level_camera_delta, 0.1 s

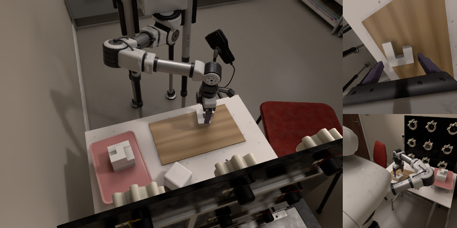R 151 835 641, 0 100 1, 8 1 -100, 92. Base. Camera 902, 1 80 60, 100 -1 0

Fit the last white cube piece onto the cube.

R500506501500500500500 B500500500
